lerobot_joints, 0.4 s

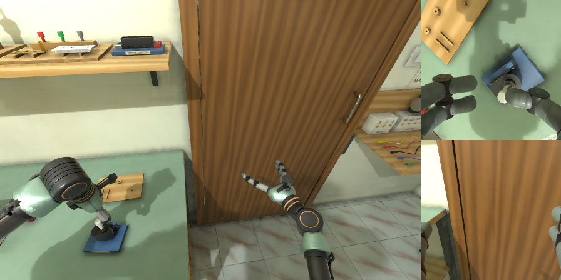R joints 6 -2 92 67 -32 19, 652 -105 155, 86 50 -7, 50 -86 4, 126, tips 0 -75 146, 12 74 147, -12 74 147. L joints -6 62 132 45 -98 88, 410 402 164, 27 21 -94, -54 -78 -32, 27, tips 0 22 129, 12 -21 131, -12 -22 130. Torso joints 726. Base. Camera 138 15 699, 77 12 -63, 16 -99 0
{"right_j1.pos": 5.6, "right_j2.pos": -2.5, "right_j3.pos": 92.1, "right_j4.pos": 67.1, "right_j5.pos": -32.3, "right_j6.pos": 18.9, "right_grip.pos": 100, "right_thumb_x.pos": 0.0, "right_thumb_y.pos": -74.9, "right_thumb_z.pos": 145.6, "right_index_x.pos": 11.5, "right_index_y.pos": 73.6, "right_index_z.pos": 146.7, "right_middle_x.pos": -11.5, "right_middle_y.pos": 73.6, "right_middle_z.pos": 146.7, "left_j1.pos": -5.7, "left_j2.pos": 61.7, "left_j3.pos": 132.3, "left_j4.pos": 45.3, "left_j5.pos": -98.4, "left_j6.pos": 88.3, "left_grip.pos": 21, "left_thumb_x.pos": 0.0, "left_thumb_y.pos": 22.4, "left_thumb_z.pos": 129.2, "left_index_x.pos": 11.5, "left_index_y.pos": -21.0, "left_index_z.pos": 130.7, "left_middle_x.pos": -11.5, "left_middle_y.pos": -21.6, "left_middle_z.pos": 130.5, "t1.pos": 726.0, "forward.pos": 0.0, "left.pos": 0.0, "turn_left.pos": 0.0}

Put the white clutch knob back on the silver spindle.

{"right_j1.pos": 5.6, "right_j2.pos": -2.4, "right_j3.pos": 92.1, "right_j4.pos": 67.2, "right_j5.pos": -32.3, "right_j6.pos": 18.9, "right_grip.pos": 100, "right_thumb_x.pos": 0.0, "right_thumb_y.pos": -74.9, "right_thumb_z.pos": 145.6, "right_index_x.pos": 11.5, "right_index_y.pos": 73.6, "right_index_z.pos": 146.8, "right_middle_x.pos": -11.5, "right_middle_y.pos": 73.6, "right_middle_z.pos": 146.8, "left_j1.pos": -9.5, "left_j2.pos": 48.0, "left_j3.pos": 137.8, "left_j4.pos": 18.4, "left_j5.pos": -96.8, "left_j6.pos": 82.6, "left_grip.pos": 21, "left_thumb_x.pos": 0.0, "left_thumb_y.pos": 22.9, "left_thumb_z.pos": 129.2, "left_index_x.pos": 11.5, "left_index_y.pos": -21.0, "left_index_z.pos": 130.8, "left_middle_x.pos": -11.5, "left_middle_y.pos": -21.5, "left_middle_z.pos": 130.5, "t1.pos": 726.0, "forward.pos": 0.0, "left.pos": 0.0, "turn_left.pos": 0.0}
